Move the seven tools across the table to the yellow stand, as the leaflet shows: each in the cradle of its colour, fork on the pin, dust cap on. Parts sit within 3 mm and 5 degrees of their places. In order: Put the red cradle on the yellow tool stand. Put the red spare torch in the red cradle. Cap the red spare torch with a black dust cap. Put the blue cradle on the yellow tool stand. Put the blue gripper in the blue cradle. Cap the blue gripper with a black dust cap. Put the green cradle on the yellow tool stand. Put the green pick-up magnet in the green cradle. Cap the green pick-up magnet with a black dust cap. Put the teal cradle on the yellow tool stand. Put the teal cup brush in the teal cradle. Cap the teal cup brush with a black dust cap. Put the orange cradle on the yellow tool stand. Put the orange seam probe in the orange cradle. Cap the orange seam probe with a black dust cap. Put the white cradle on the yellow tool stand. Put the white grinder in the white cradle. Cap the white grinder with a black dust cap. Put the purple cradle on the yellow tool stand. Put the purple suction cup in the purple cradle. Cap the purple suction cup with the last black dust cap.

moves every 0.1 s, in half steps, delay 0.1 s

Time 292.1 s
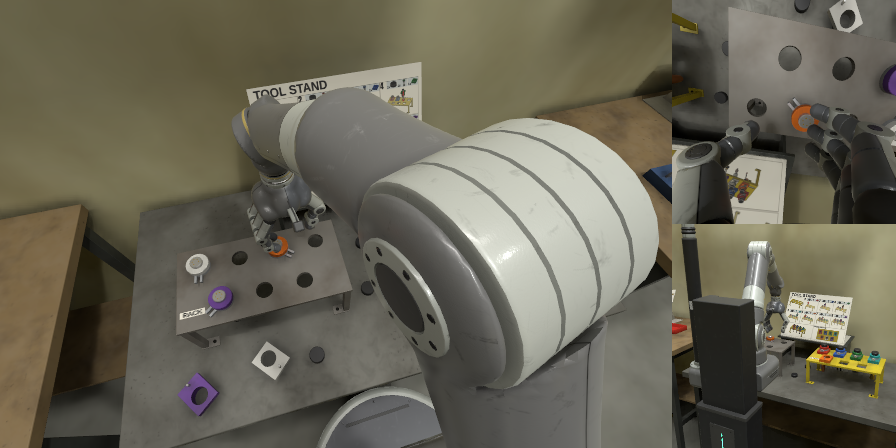C557 R469653342500600499407500464065t500455676i530542678m500543678r470542678e514537268

R466520498
R483510499
hold
hold
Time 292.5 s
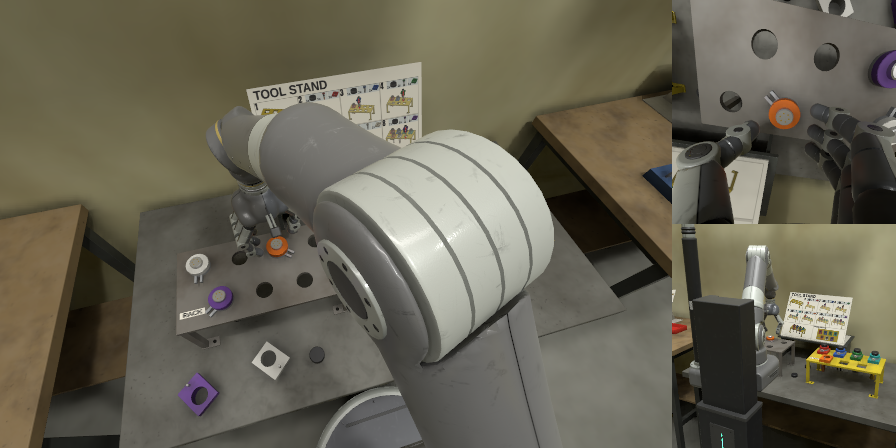C557 R460657342500600499407500463065t500455676i530542678m500543678r470542678e509541271

hold
hold
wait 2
R502502501
hold
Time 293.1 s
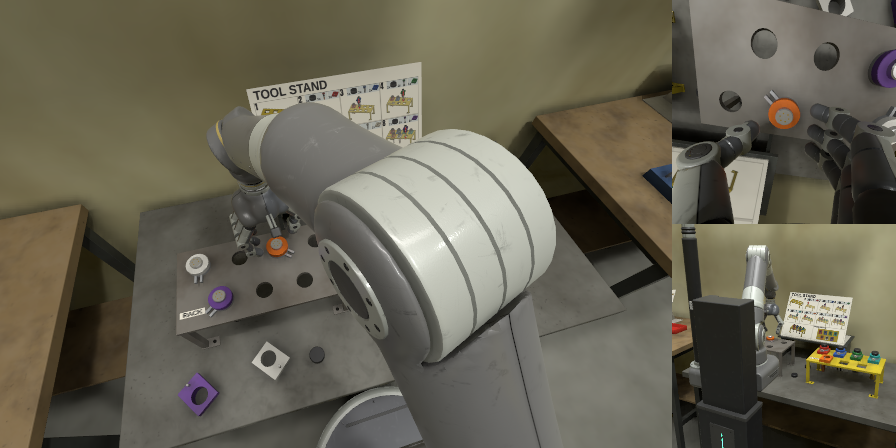C557 R460657342500600499407499463065t500455676i530542678m500543678r470542678e509540271

hold
hold
R500504500
R500510500
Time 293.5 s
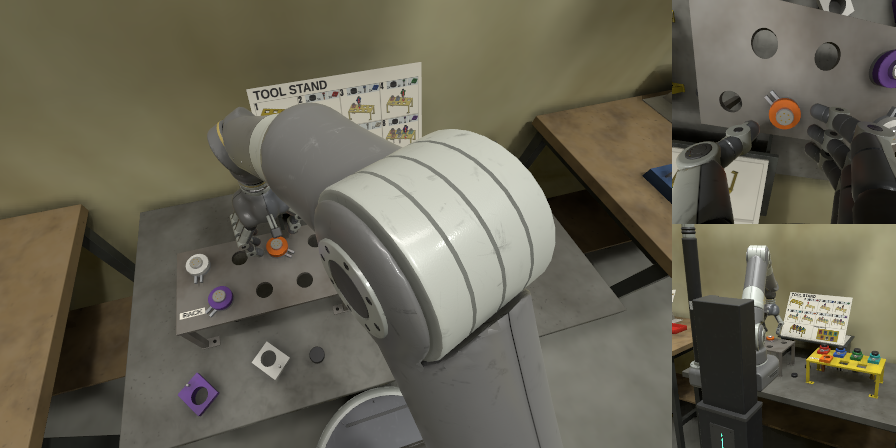C557 R461657342500600499407499463065t500455676i530542678m500543678r470542678e509541271

R500516500
R502520501500502500500
R500520500
R501520498
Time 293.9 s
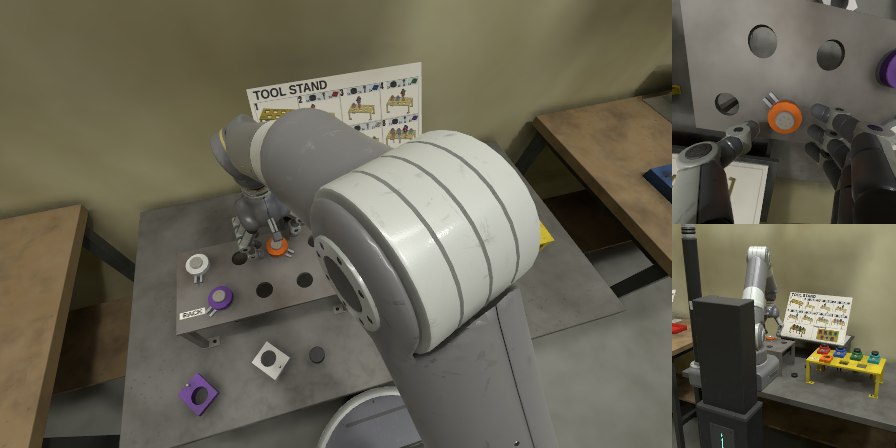C557 R461661342500600499407499464065t500455676i530542678m500543678r470542678e508542272

R501520498
R500518500
R500512500
R500508500
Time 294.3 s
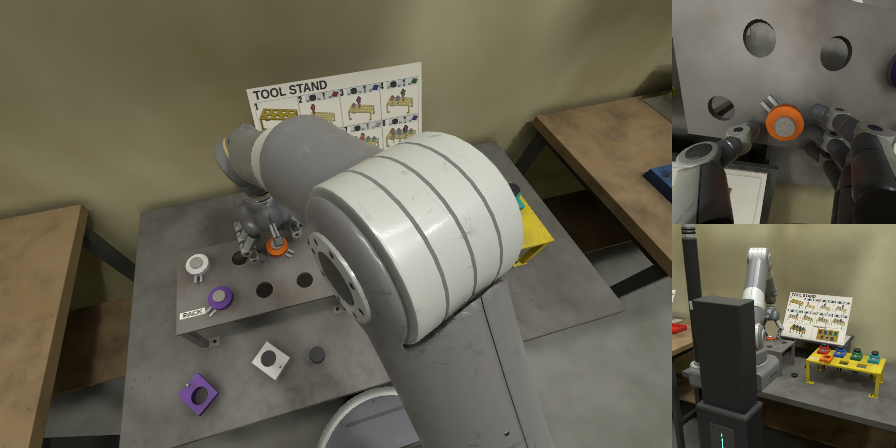C557 R461665342500600499407500464065t500455676i530542678m500543678r470542678e507543273

hold
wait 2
Rt500504500i500496500m500496500r500496500
Rt500512500i500488500m500488500r500488500
Rt500512500i500488500m500488500r500488500
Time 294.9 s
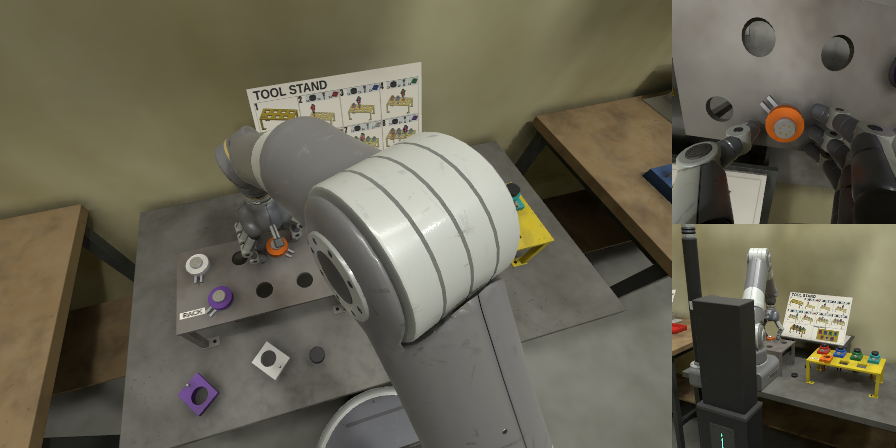C557 R461666342500600499407499464064t500455676i530542678m500542678r470542678e507544274

Rt500513500i500488500m500488500r500488500
Rt500513500i500488500m500499500r500488500
Rt500504499i500499500m500497499r500499500
Rt500510497i500498499m500493498r500499499
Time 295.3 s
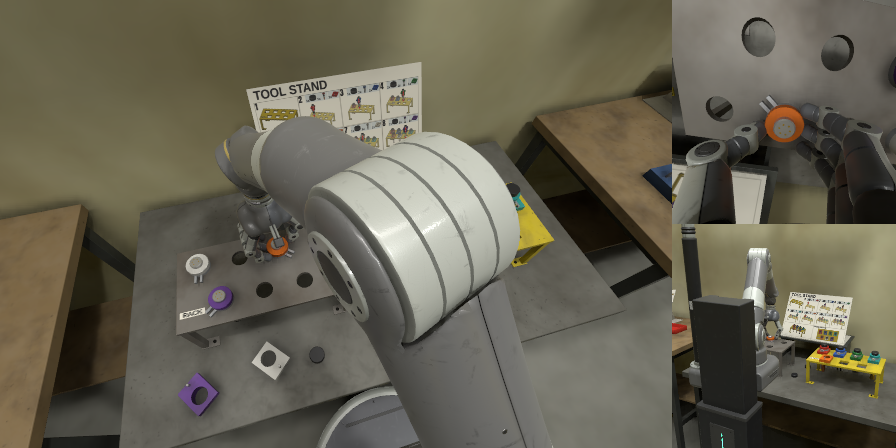C557 R461666342500600499407499464045t500465677i530529678m500533679r470528678e507544274

Rt500515494i500494497m500487497r500498498
Rt500512496i500495498m500490498r500498499
Rt500514496i500492498m500486497r500495499
hold
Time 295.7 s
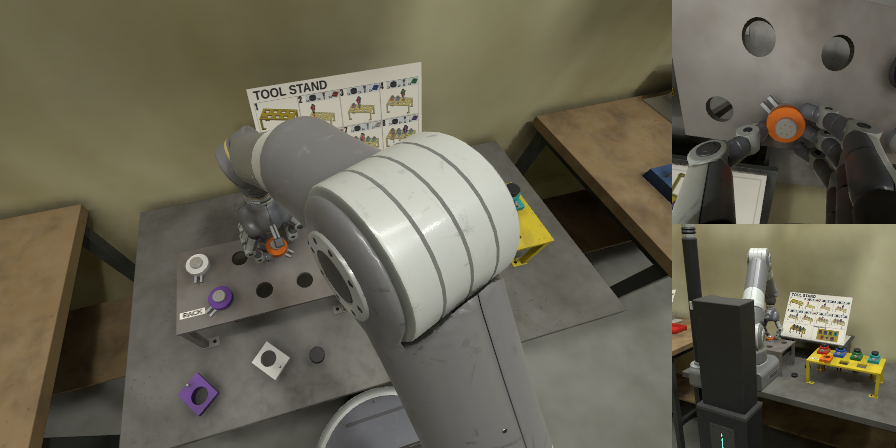C557 R461666342500600499407499464043t500468676i530529678m500534679r470525677e507544274

hold
R500494500t500514496
R500486500
R500476500t500516496i500491498m500485497r500499500
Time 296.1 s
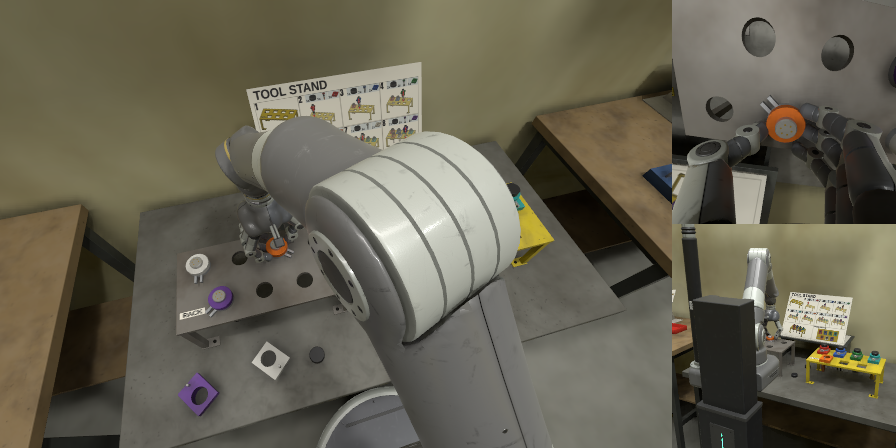C557 R461666342500600499407499464043t500468676i530529678m500534679r470522676e507543274

R503464499t500518494i500490497m500484496r500498499
R502448501t500520494i500489497m500482496r500497499
R502436501t500520493i500488496m500481495
R499422502r500498499
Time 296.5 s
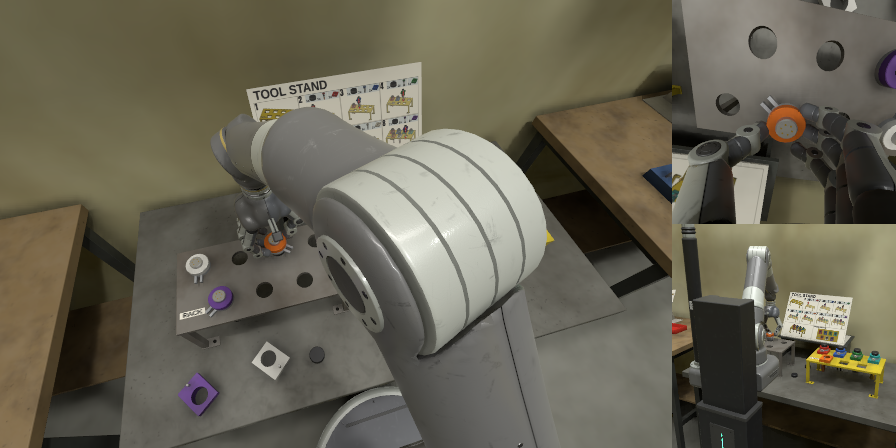C557 R461659342500600499407499464043t500468676i530529678m500534679r470520676e509541271

R498414499
R498408499
R500408500
R500422500
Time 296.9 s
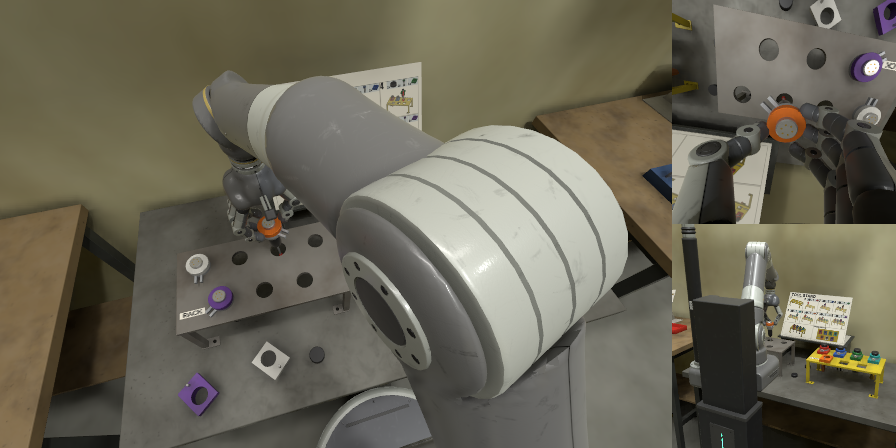C557 R461640342499600500407499464043t500469675i530529678m500535679r470519675e513536266

R505440498
R530448500498506499500
R560452502500512500500
R587470500500518500500
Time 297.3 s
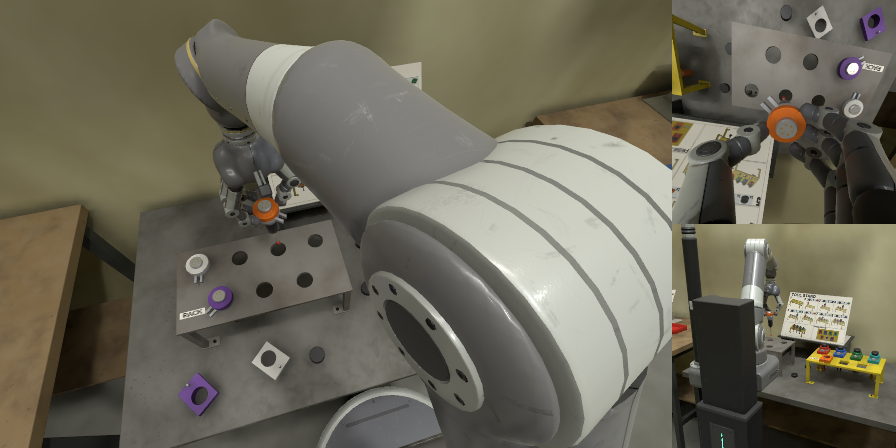C557 R463625342500600499406499466043t500469675i530529678m500535679r470519675e516533262

R602490500500526500500
R603498503500528500500
R601498502498528499500
R601498502498528499500
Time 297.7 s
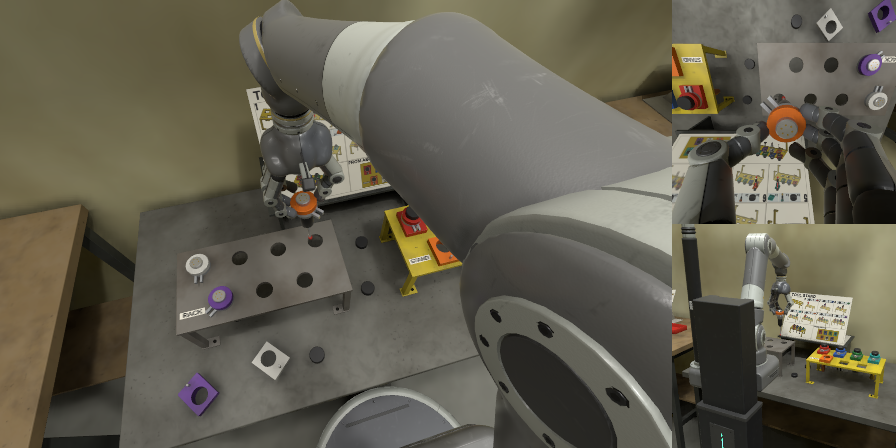C557 R484622342499600500401499483043t500469675i530529678m500535679r470519675e525527256

R599498503500528500500
R600498502500528500500
R600498500500528500500
R600498500500528500500
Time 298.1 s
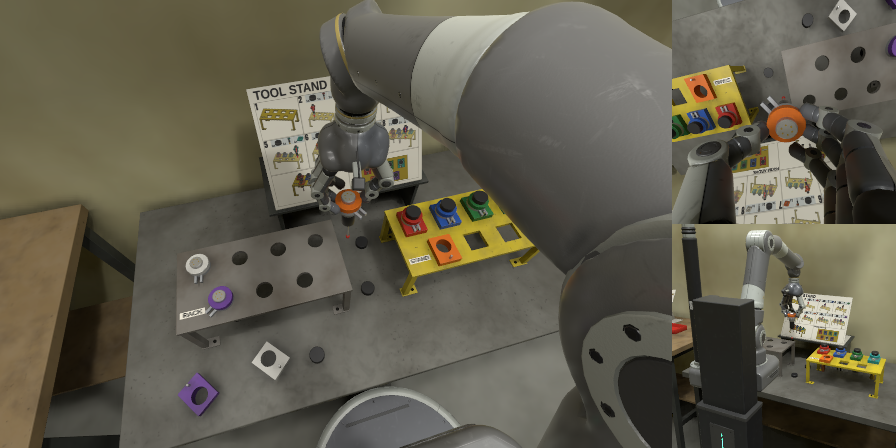C557 R507622343498600500400498505043t500469675i530529678m500535679r470519675e532524251

R600498500498528499500
R601498498498528499500
R601498498501528498500
R602498496501528498500
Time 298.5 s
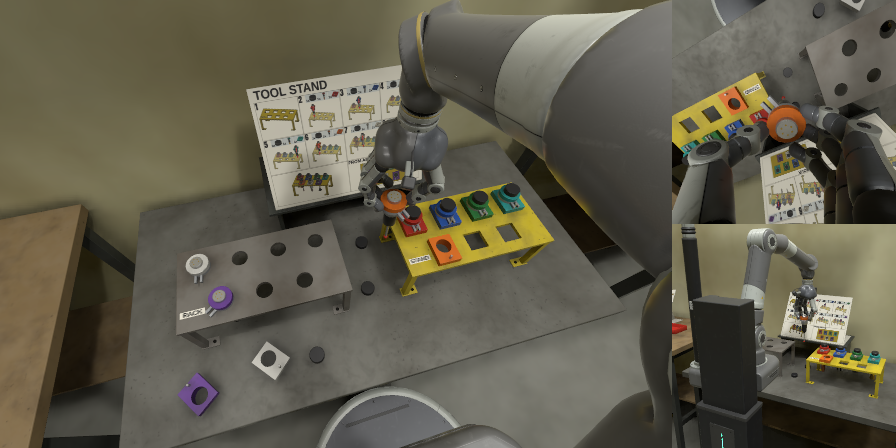C557 R529622343498600500404498527043t500469675i530529678m500535679r470519675e537523249

R599498497500528500500
R597496503500524500500e509500508
R592500503500516500500
R574514501
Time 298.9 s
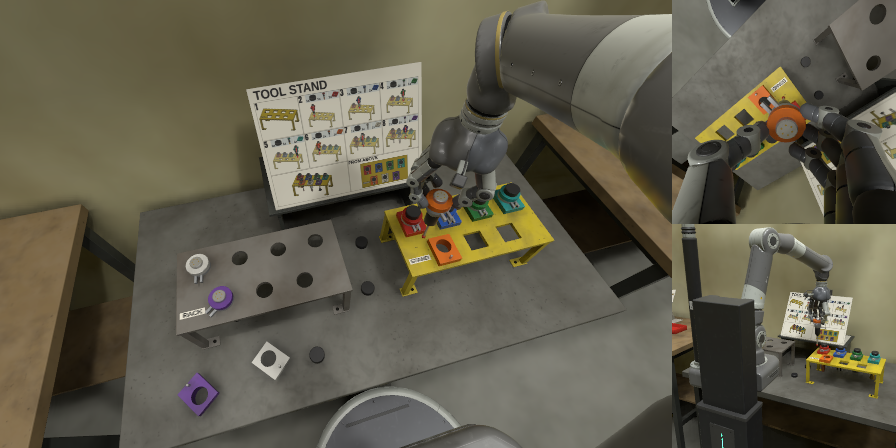C557 R552622343498600501411498546043t500469675i530529678m500535679r470519675e541523249

R556530500
R529536499
R507532499
R498518499
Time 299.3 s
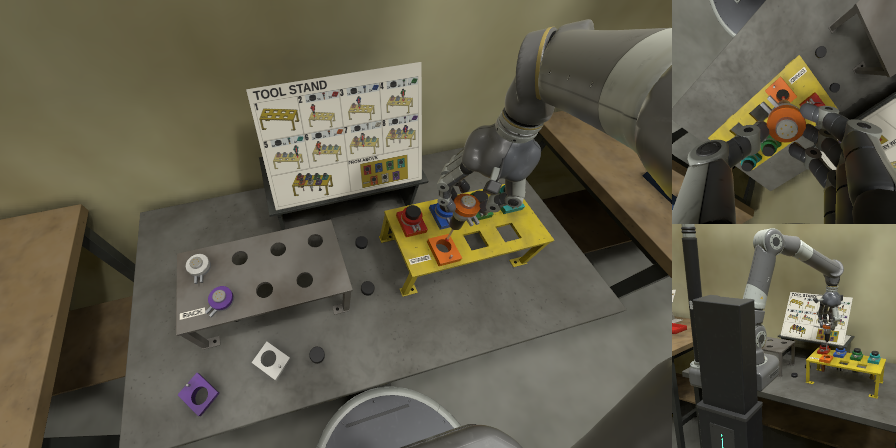C557 R565628343498600501413498549043t500469675i530529678m500535679r470519675e543524253

hold
R500498500500502500500
hold
hold
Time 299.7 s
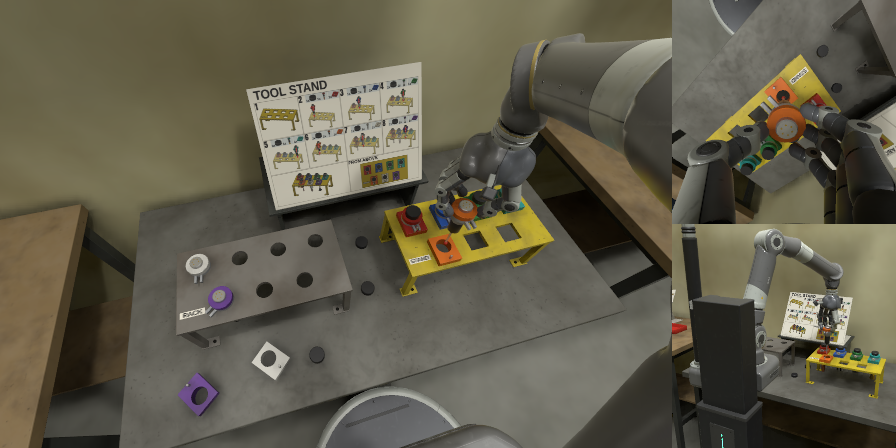C557 R564631343498600501413498549043t500469675i530529678m500535679r470519675e543524254

R502504501
R504514502501502498500
R504524500
R503530499502502501500
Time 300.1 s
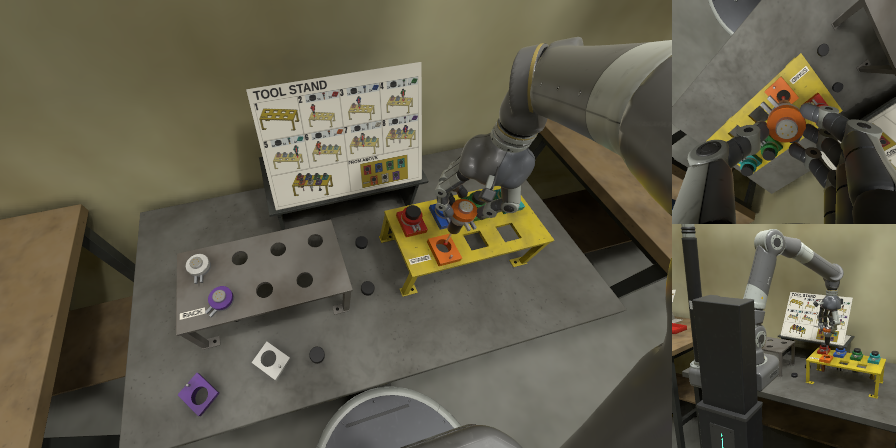C557 R565632343499600502413498550043t500469675i530529678m500535679r470519675e543524254

R503532499
R503534499
R500534500
R500534500
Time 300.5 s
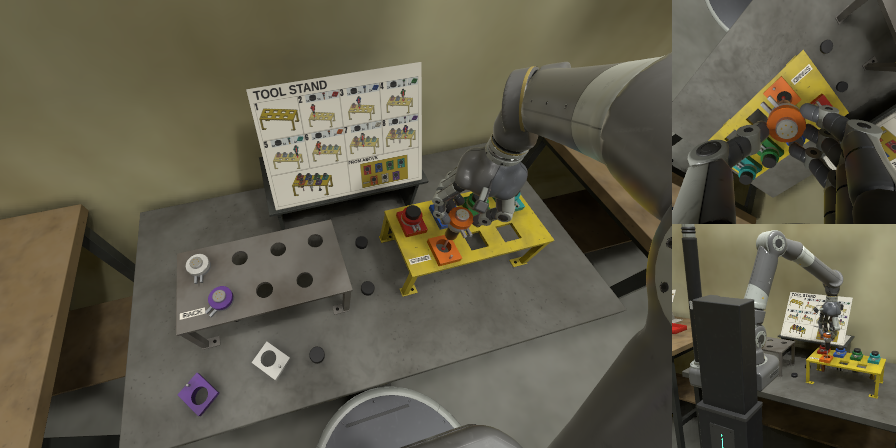C557 R565640343498600502414498551043t500469675i530529678m500535679r470519675e543526257

R503532499
R501532498
R501530498
R500524500
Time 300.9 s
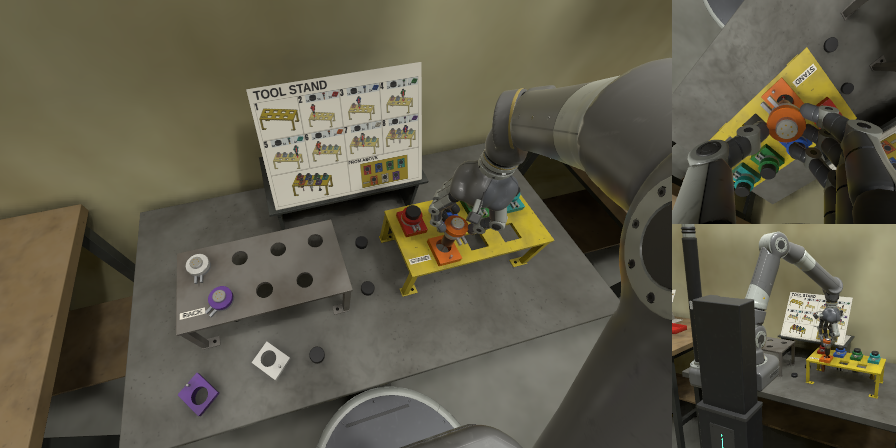C557 R566648343499600502414498551043t500469675i530529678m500535679r470519675e542527261

R500516500
R500510500
R500504500
hold
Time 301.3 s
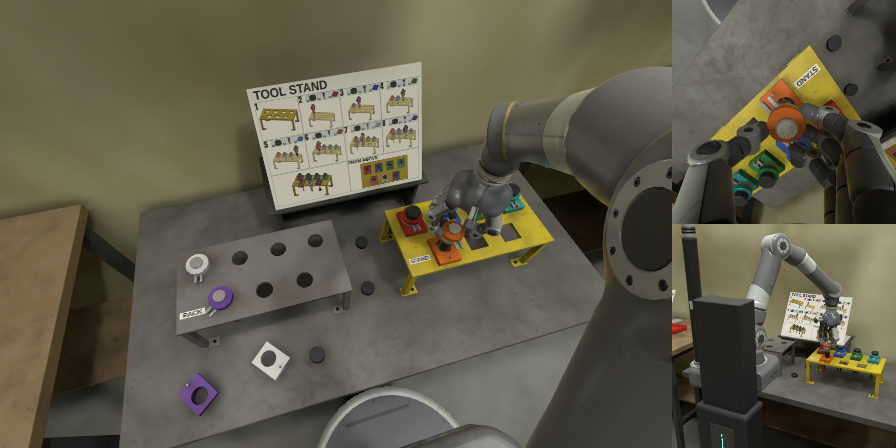C557 R566652343499600502414498551043t500469675i530529678m500535679r470519675e543528263

Rt500519494i500488497m500480494
hold
hold
R498500499
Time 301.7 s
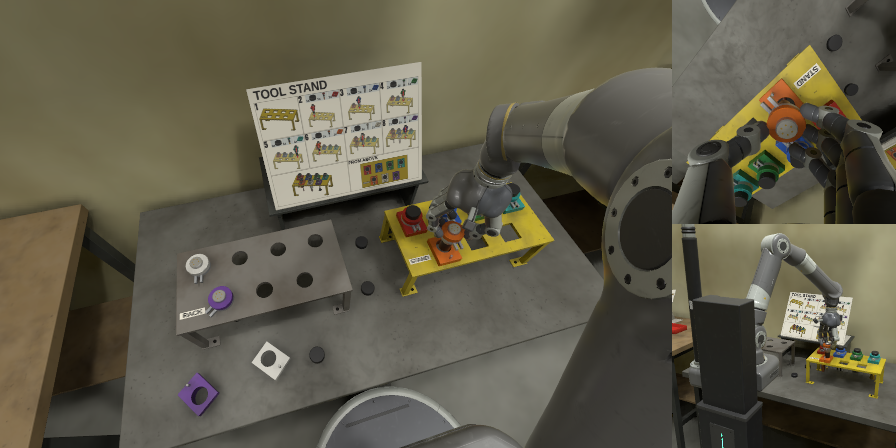C557 R566653343499600502414498551042t500469675i530529678m500534679r470519675e543528263

R496502498
R494504498
R496508498
R500510500
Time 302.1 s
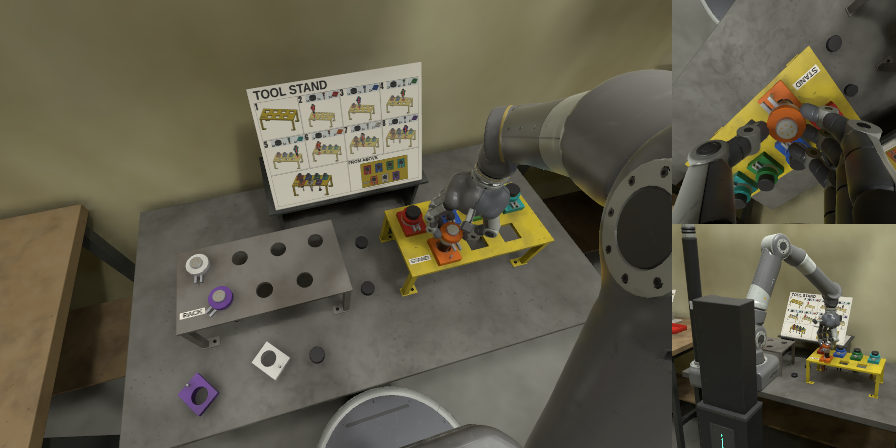C557 R565654343499600502414498551042t500469675i530529678m500534679r470519675e542529263

R502508501
R500508500
R500510500
R500510500
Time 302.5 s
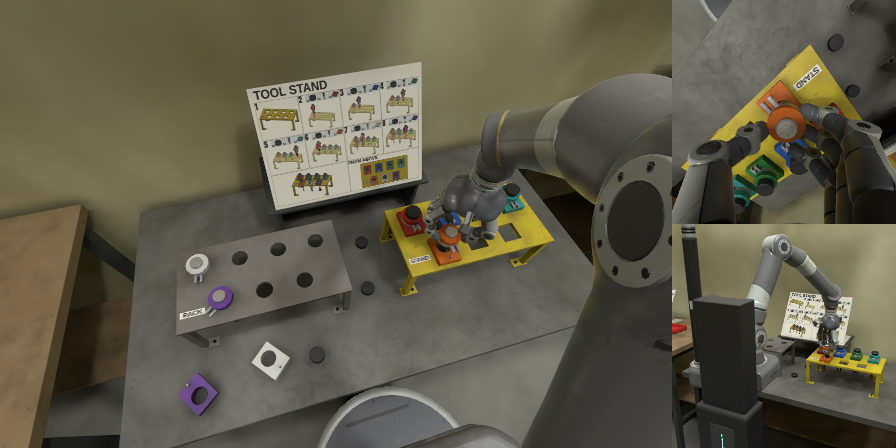C557 R565657343499600502414498551042t500469675i530529678m500534679r470519675e542529265

R501508498
R501508498
R500508500
R500508500
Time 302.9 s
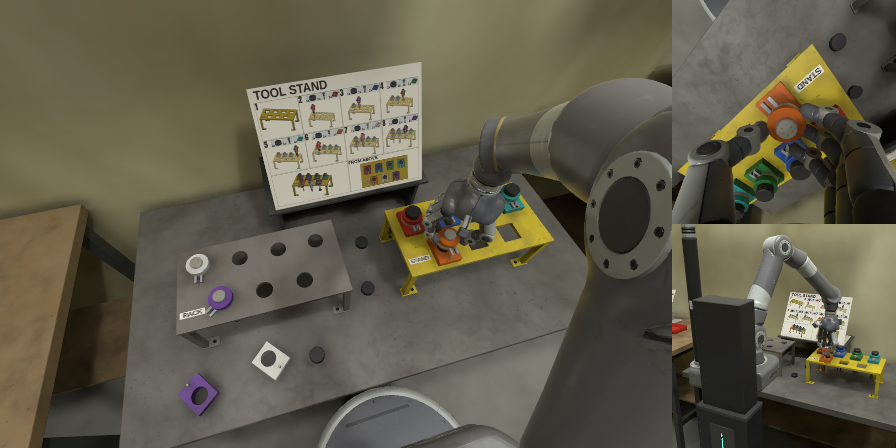C557 R565659343499600502414498551042t500469675i530529678m500534679r470519675e542530266

R501508498
R503508499
R502510501
R500510500
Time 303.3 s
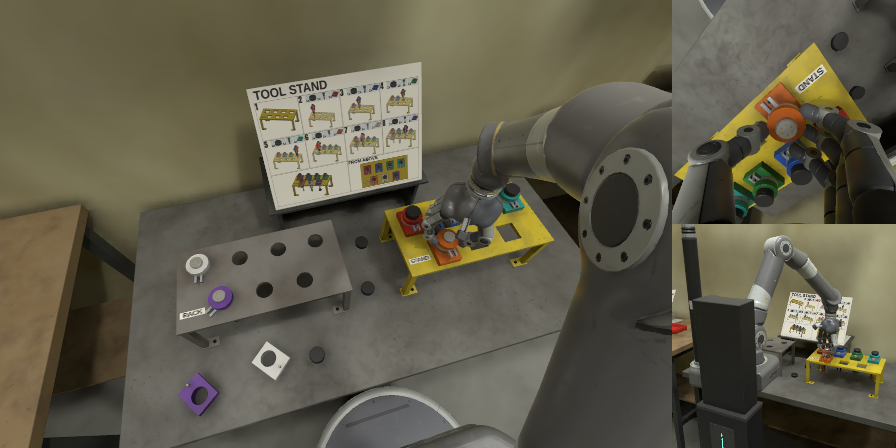C557 R565662343499600502414498551042t500469675i530529678m500534679r470519675e543531268

R500510500
R500508500
R500508500
R498506499
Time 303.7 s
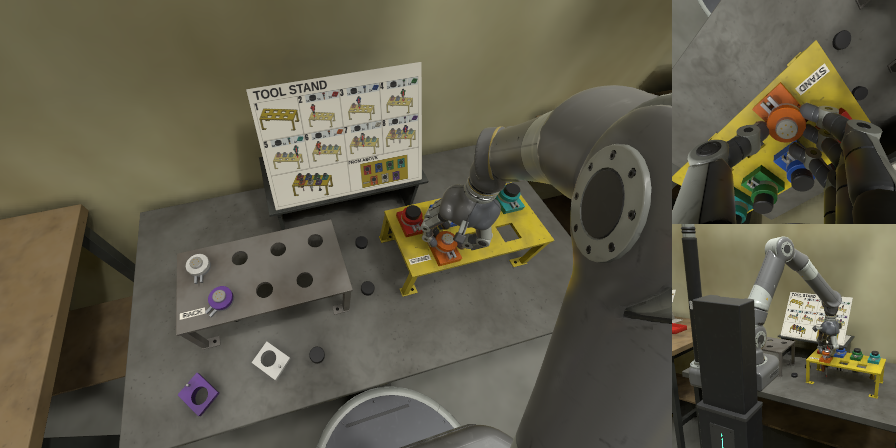C557 R565664343499600502414498551042t500469675i530529678m500534679r470519675e543532269

R499504497
R501504498
R500504500
R500504500
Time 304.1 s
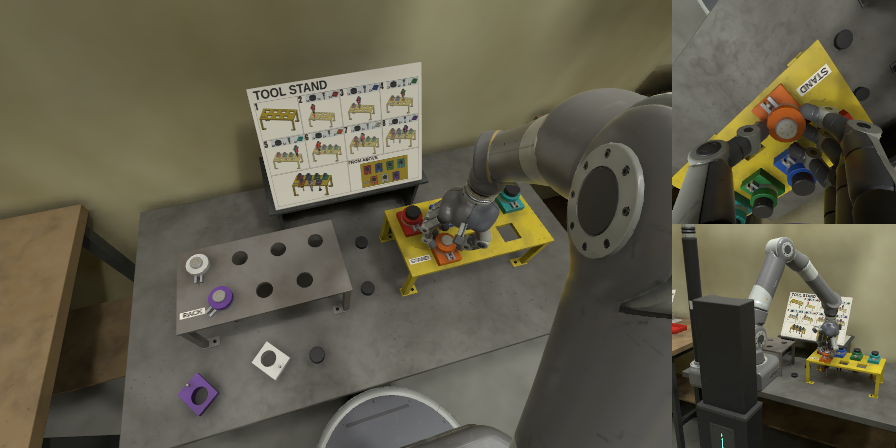C557 R565666343499600502414498551042t500469675i530529678m500534679r470519675e543532270

hold
hold
hold
R500502500t500509498i500494499m500489498
Rt500501500i500499500m500499500
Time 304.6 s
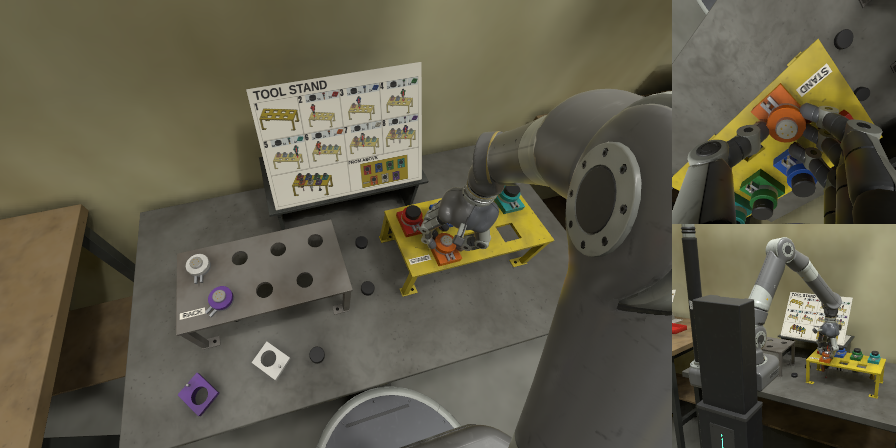C557 R565666343498600502414497551042t500469675i530529678m500534679r470519675e543532270

Rt500499500i500502500m500502500r500502500
Rt500498500i500503500m500503500r500503500
Rt500497500i500504500m500503500r500505501
Rt500492500i500508500m500507500r500514502
Rt500489500i500510500m500508500r500518503
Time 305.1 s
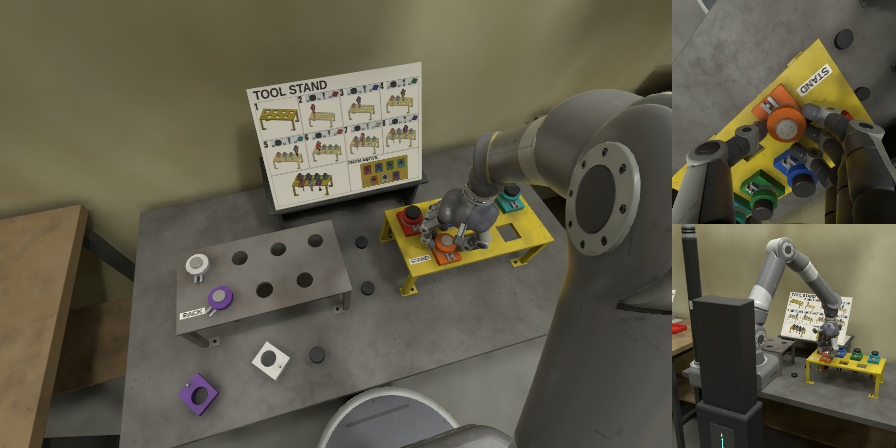C557 R565666343498600502414497551048t500466676i530532678m500537679r470520675e543533271

Rt500492500m500504499r500516502
Ri500504500m500500499r500510501
Rr500505500
hold
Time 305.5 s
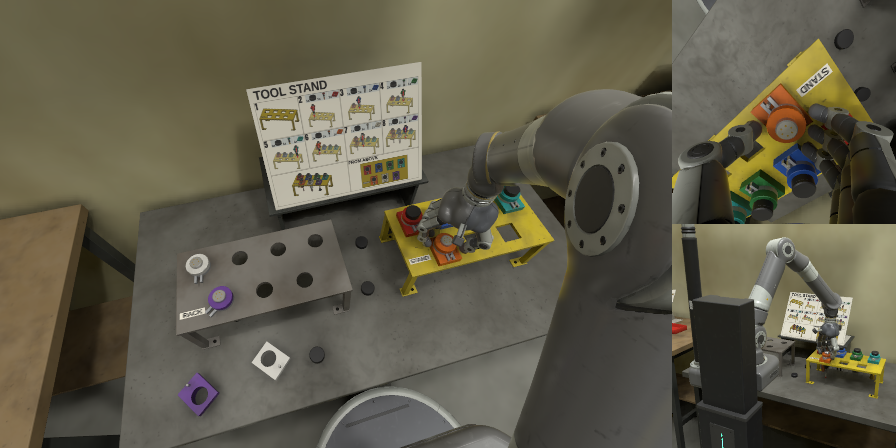C557 R565667343498600502414498551062t500457676i530541678m500543678r470539678e543533271

Rm500499500
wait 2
R497494501
R497488501
R500480500
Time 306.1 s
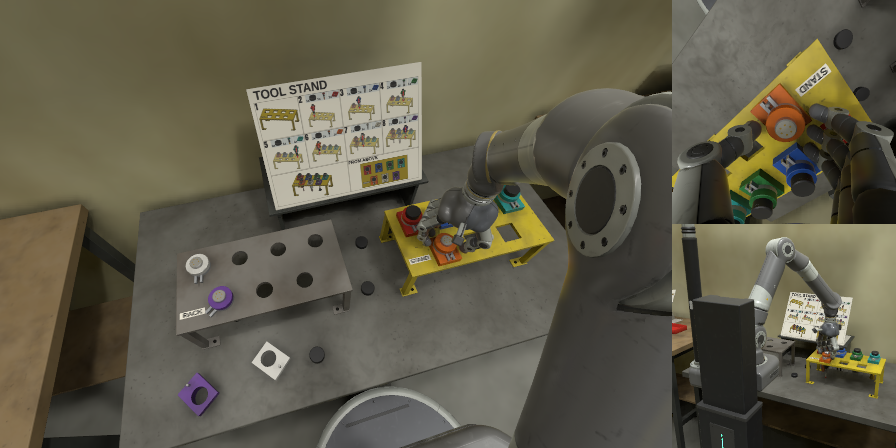C557 R565666343498600502414497551062t500457676i530541678m500542678r470541678e543532270

R500472500
R500460500
R498454499
R494462499500504500500
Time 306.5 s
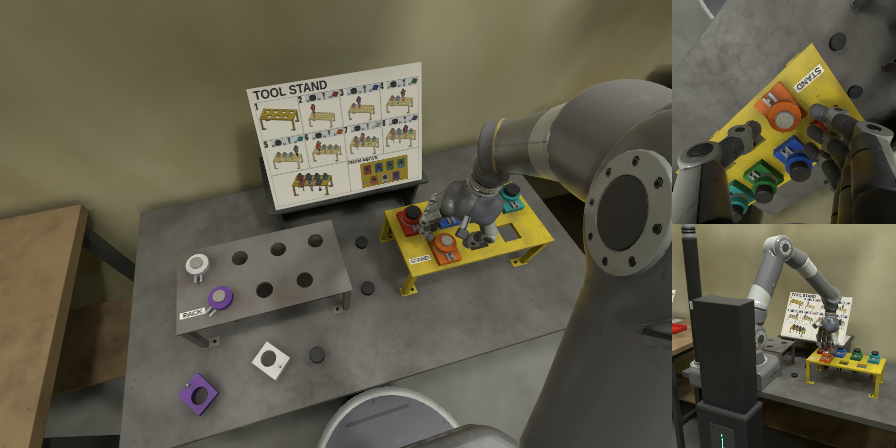C557 R565660343498600502414497551062t500457676i530541678m500542678r470541678e543530267

R487476499500510500500
R475486493498518499500
R463492490497526501500
R459496489499530502500e475496487
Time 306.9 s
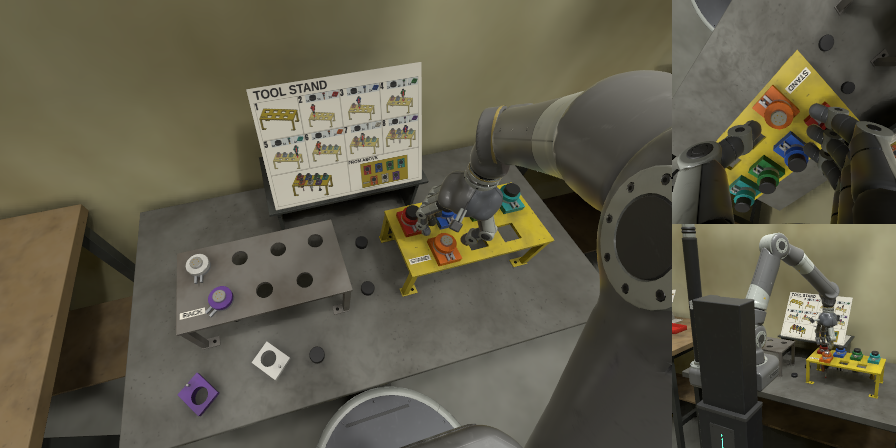C557 R560653342499600502420498559062t500457676i530541678m500542678r470541678e541528262

R460500487500530500500
R458500486500530500500
R459498489500530500500
R459500489497530501500
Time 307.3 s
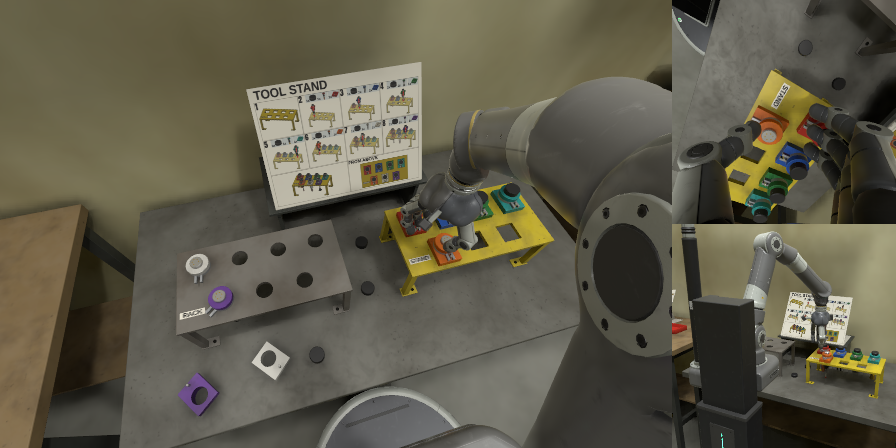C557 R551653339499600503436497577062t500457676i530541678m500542678r470541678e536527259

R457504488497530501500
R457502488500528500500
R457500488500528500500
R459500489499530502500
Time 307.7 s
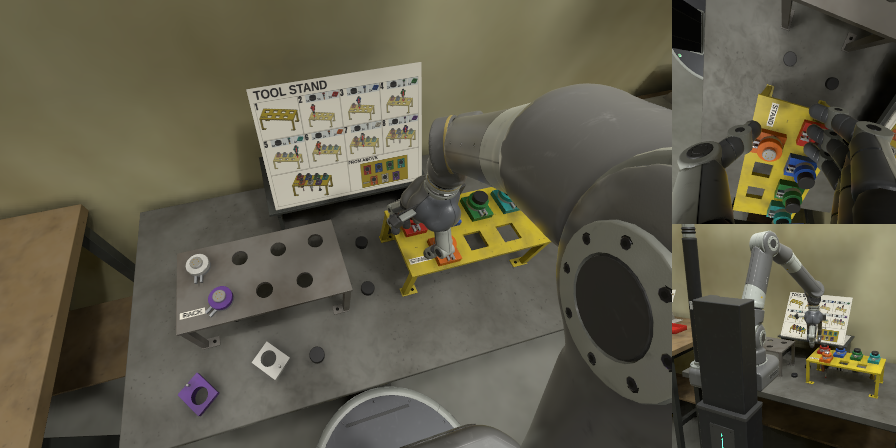C557 R541653337499600502455498589062t500457676i530541678m500542678r470541678e533526257

R458500491499530502500
R458500491498530499500
R459502489498530499500
R459504489499530502500
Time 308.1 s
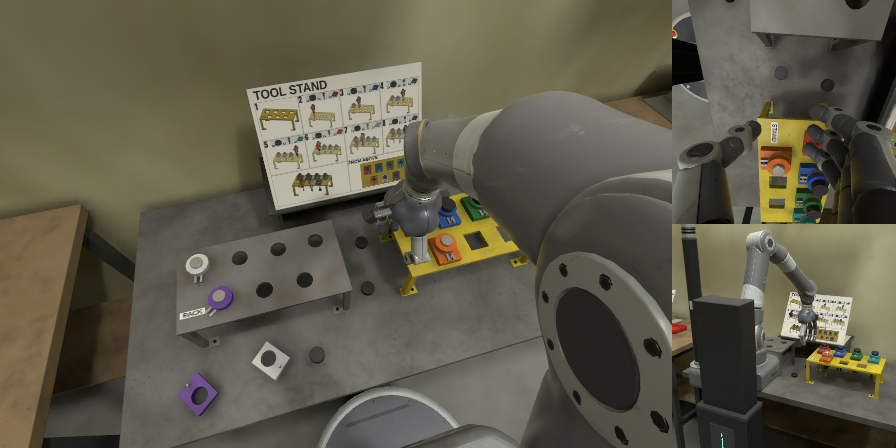C557 R532653335500600501478499598062t500457676i530541678m500542678r470541678e529526254

R460506487499528502500
R462512488500528500500
R463520490500530500500
R468530493499526502500
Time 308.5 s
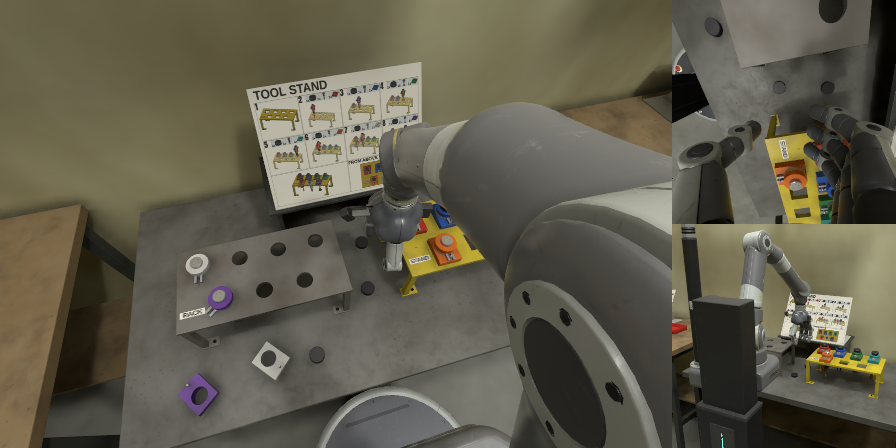C557 R523656332500600501501499600062t500457676i530541678m500542678r470541678e526526253

R475540493499522502500
R484556497500512500500
R492566499
R498566499
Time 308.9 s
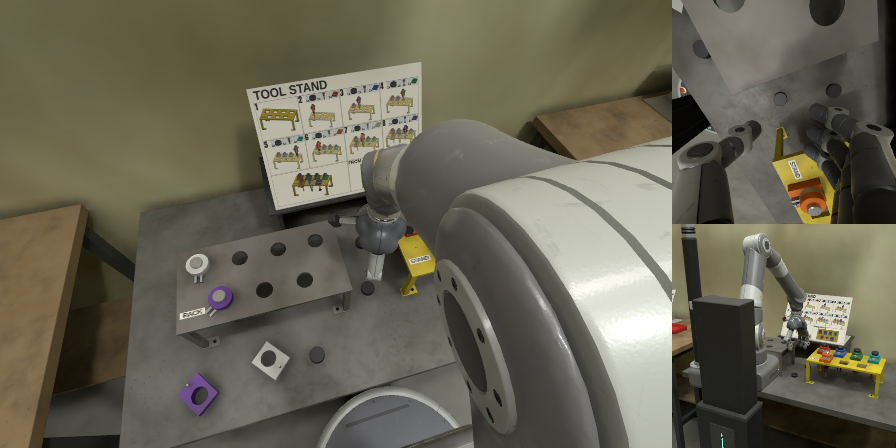C557 R518664331500600501514499599062t500457676i530541678m500542678r470541678e521529258

R501556498
R501542498
R498528499
R498514499
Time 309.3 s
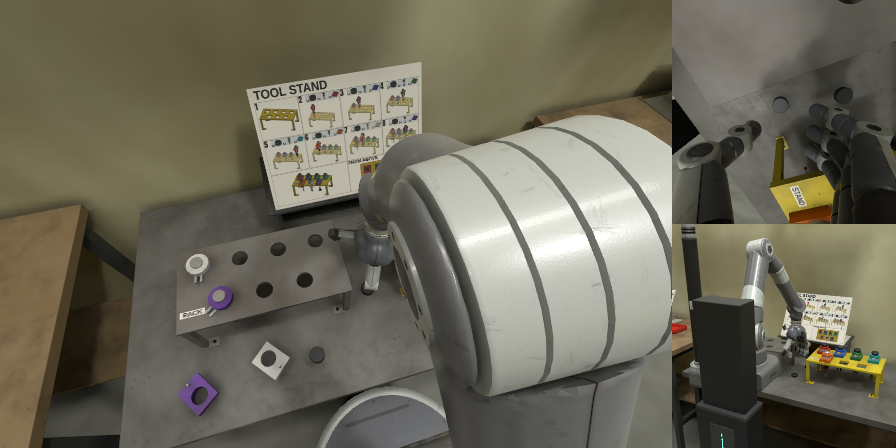C557 R518678331500600501514499599062t500457676i530541678m500542678r470541678e517534265

hold
hold
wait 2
R502502501t500509500i500491500m500492500r500492500
R502506501500502500500t500512500i500488500m500488500r500489500
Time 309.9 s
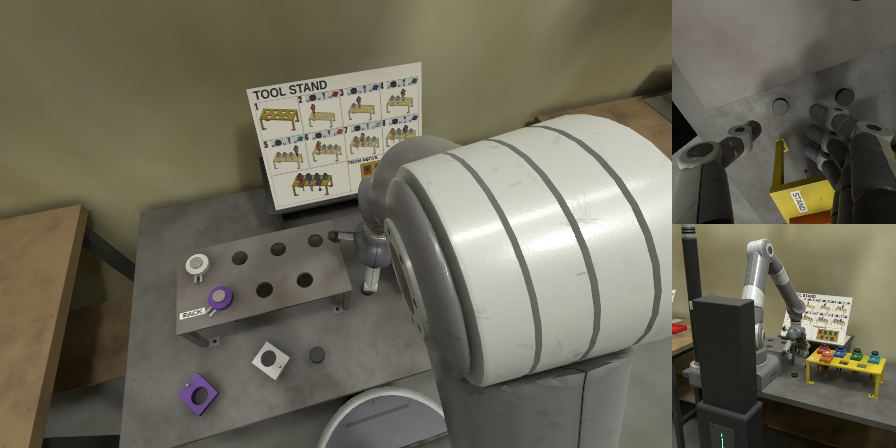C557 R518679331500600501514499599062t500457676i530541678m500542678r470541678e517534266

R500510500t500512500i500488500m500488500r500489500
R500510500500502500500t500512500i500487500m500488500r500489500
R501510498500504500500t500502499i500499499m500499500r500499500
R501512498t500508498i500496499m500496499r500496499
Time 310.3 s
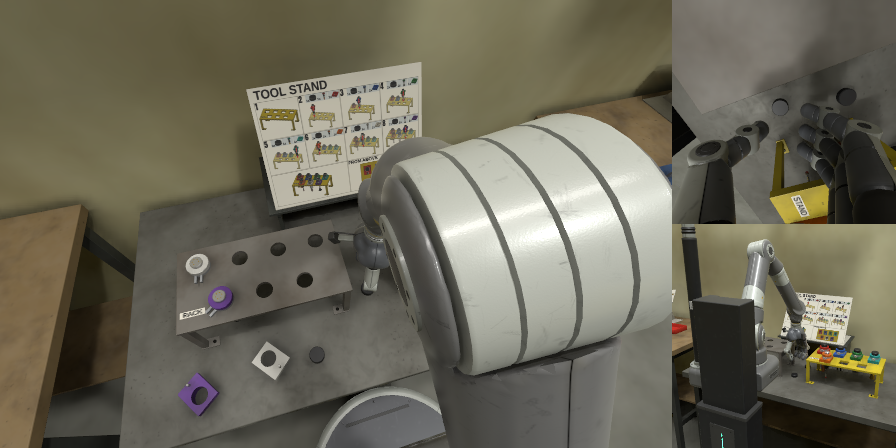C557 R518681331500600501515499599037t500469676i530528678m500529678r470529678e517535267

R501512498498502499500t500505500i500497500m500495500r500496500
R503510499498504499500t500504500m500495500r500496500
R502510501500504500500t500502501r500497501
R502510501502504501500t500503499i500498499r500499500
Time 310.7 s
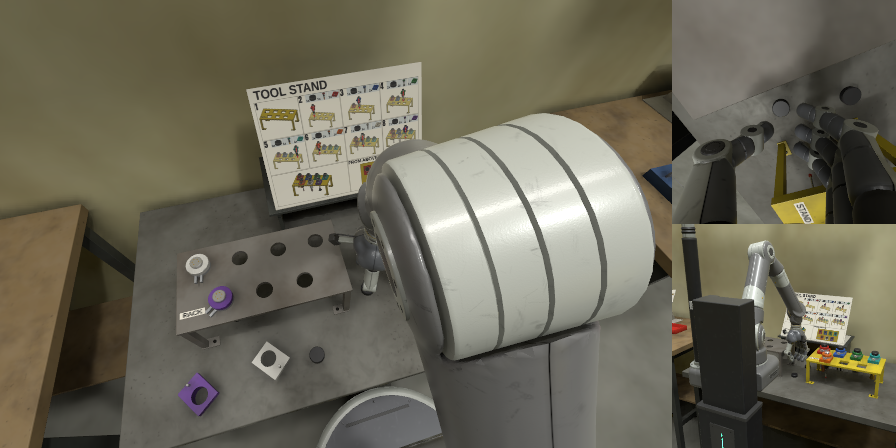C557 R518683330500600500518500598026t500475675i530524678m500524678r470525678e516537269

R500510500500504500500t500501500i500499500m500499500r500499500
R498510499500504500500t500503499i500498499m500498499r500498499
R500510500500504500500t500507498i500496499m500496499r500496499
R501510498500504500500t500499500i500501500m500501500r500501500
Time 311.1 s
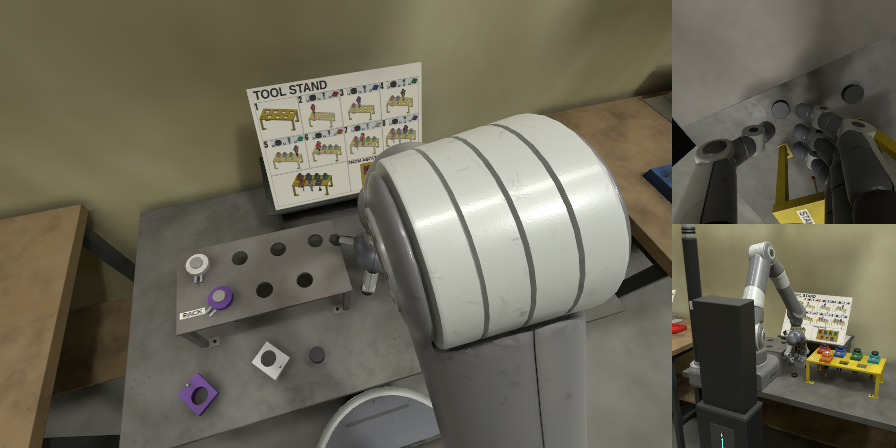C557 R518685331500600500521500598024t500476675i530522678m500523678r470524678e515538271

R500510500500506500500t500498501i500501501m500501501r500500501
R502510501500506500500
R501510503500508500500
R502512501500510500500
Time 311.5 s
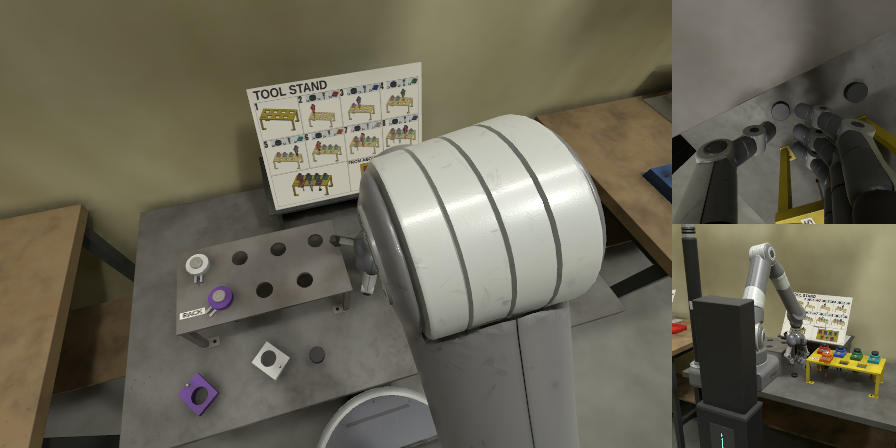C557 R518688331500600500525500597022t500477675i530522678m500523678r470523678e514539272

R500512500502512501500
R500510500502516501500
R503510499500520500500
R504510502500524500500
